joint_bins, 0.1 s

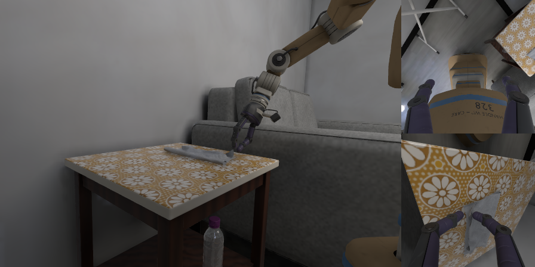R joints 94 123 -118 107 -35 14 30, 205 -563 538, 45 20 -87, 62 63 47, 16, tips 0 -17 146, 0 16 147. L joints 169 -11 -104 82 -66 70 -80, 284 -10 919, 0 0 -100, 0 -100 0, 126, tips 0 75 146, 0 -74 147. Torso joints 209. Camera 386 98 650, -9 -99 -11, -100 9 3

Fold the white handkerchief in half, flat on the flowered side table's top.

124 127 136 134 121 120 132 33 128 128 128 128 128 128 128 128 128 128 128 128 128 255 128 128 128 128 128 128 128
